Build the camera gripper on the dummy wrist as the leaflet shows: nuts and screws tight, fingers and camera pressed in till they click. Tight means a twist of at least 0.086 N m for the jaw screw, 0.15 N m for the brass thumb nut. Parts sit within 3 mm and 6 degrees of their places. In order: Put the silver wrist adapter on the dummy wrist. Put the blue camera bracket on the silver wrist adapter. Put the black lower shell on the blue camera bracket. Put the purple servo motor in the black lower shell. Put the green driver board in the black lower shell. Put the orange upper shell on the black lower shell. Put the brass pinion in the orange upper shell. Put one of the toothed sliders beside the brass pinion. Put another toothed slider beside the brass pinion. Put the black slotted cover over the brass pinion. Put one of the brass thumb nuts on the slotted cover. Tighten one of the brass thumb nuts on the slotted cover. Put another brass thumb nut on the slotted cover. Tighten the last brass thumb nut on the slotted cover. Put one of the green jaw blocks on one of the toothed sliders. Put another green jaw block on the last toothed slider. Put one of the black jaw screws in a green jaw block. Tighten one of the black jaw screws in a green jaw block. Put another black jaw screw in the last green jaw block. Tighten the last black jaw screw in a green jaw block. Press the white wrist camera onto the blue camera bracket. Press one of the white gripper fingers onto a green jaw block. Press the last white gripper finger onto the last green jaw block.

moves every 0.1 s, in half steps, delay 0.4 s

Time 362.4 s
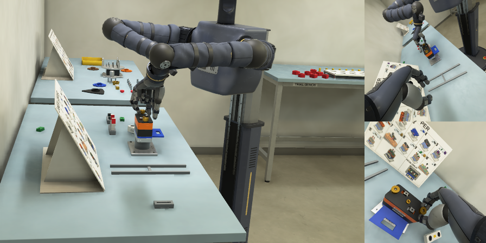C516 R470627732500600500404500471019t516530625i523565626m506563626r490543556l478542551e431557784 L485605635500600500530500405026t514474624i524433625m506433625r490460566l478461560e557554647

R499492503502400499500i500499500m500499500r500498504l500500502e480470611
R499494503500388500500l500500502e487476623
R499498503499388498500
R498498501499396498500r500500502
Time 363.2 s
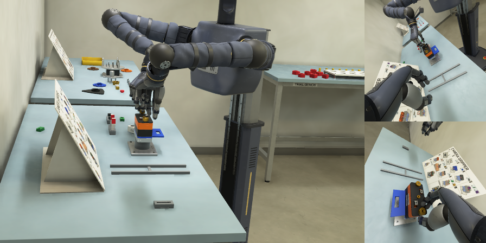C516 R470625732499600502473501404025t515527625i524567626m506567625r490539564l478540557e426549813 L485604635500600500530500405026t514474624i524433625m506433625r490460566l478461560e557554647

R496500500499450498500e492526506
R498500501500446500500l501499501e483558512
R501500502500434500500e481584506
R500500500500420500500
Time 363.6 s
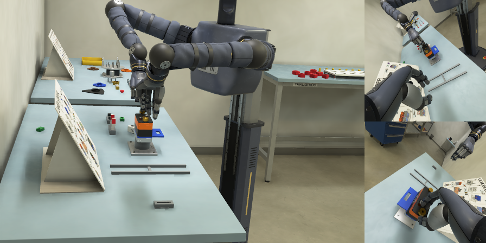C516 R470625732499600501530501404025t515527625i524567626m506567625r490540565l478540559e429540817 L485605635500600500530500405026t514474624i524433625m506433625r490460566l478461560e557555647

R500502500499404498500
R501500497499392498500e497544427
R501500497500388500500
R501500497500386500500e512516397
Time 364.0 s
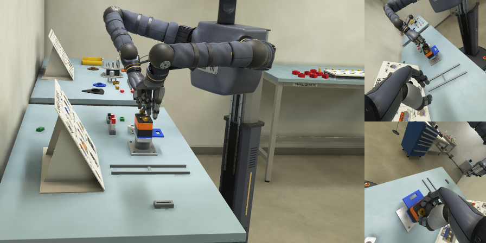C516 R469624732499600501565501424025t515527625i524566626m506567625r490540566l479539560e426550818 L485605635500600500530500405026t514474624i524433625m506433625r490460566l478461560e557554647

R502500499503384501500
R501500497501386502500e527496399
R499504498501396502500e530486409
R499506498501408502500
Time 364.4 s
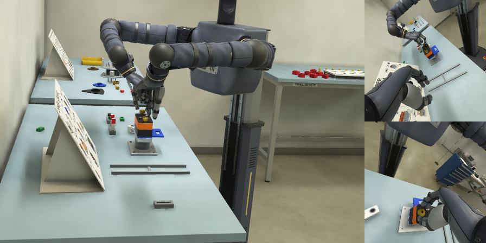C516 R469624731500600500599500489025t515527625i524566626m506567625r490540566l479539560e425561805 L485604635500600500530500405026t514474624i524433625m506433625r490460566l478461560e557554647

R500508500501426502500e525488446
R499510503502444504500
R498508501500462504500
R500506500501478502500
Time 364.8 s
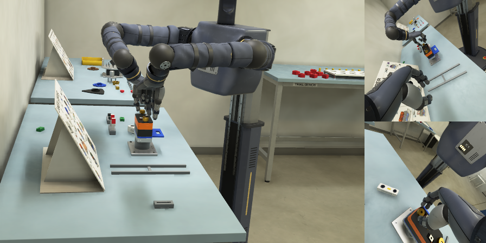C516 R470625731501600500576499565025t515527625i524566626m506567625r490540566l479539560e430561785 L485605635500600500530500405026t514474624i524433625m506433625r490460566l478461560e557555647

R500506500500490500500
hold
hold
Rt500502500i500498500
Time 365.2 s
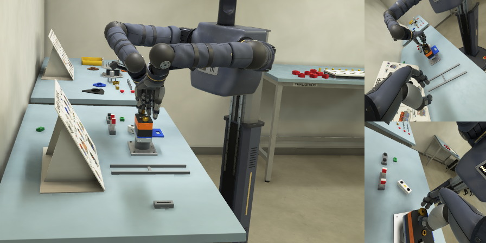C516 R470626731500600500541500591025t515527625i524566626m506567625r490540566l479539560e435560776 L485604635500600500530500405026t514474624i524433625m506433625r490460566l478461560e557555647

Rt500506500i500494500m500495500
R500498500
Rt500505500i500494500m500495500
R500498500500504500500t500500499i500499499m500495500
R501500502500524500500m500495500
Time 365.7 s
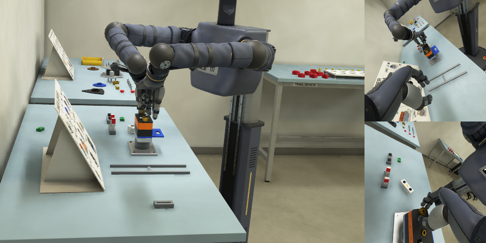C516 R470627731500600500537500593024t515527625i524566626m506567625r490540566l479539560e435561775 L485605635500600500530500405026t514474624i524433625m506433625r490460566l478461560e557555647

R499500503500550500500t500504499i499496499m500500499
R498500501500580500500t501511498i499493499m500499499r500500499l500500499e475502554
R498500501498604501500t502517496i499491498m500497498r500500497l500500497
R499500503498614501500t503520494i498490497m499493497l501500497e469496590
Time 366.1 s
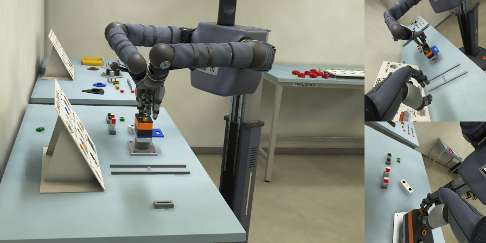C516 R470627731500600500540500592017t515530625i524562626m506561626r490540566l479539560e435560775 L485605635500600500530500405026t514474624i524433625m506433625r490460566l478461560e557555647

R500500504500616500500i498489496m499492496r500500497
R500500504500618500500t505519494r500500497l501501497e479488603
R502500504497616499500
R502500504497610499500i498490497m500493497r500500497e494474592
